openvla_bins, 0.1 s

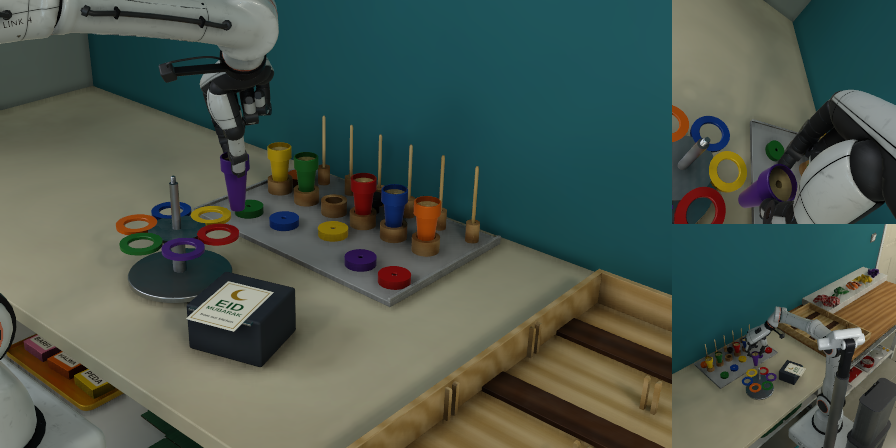R -162 -106 1519, 9 86 51, -32 -46 83, 22, tips 22 37 176, 21 97 177, 9 64 89, -15 61 79, -31 60 72. Base. Camera 779, 0 -90 -44

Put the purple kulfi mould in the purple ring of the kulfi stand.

117 131 114 128 120 123 13 128 128 128 128 128 128 128 128 128 128 128 128 128 128 128 128 128 128
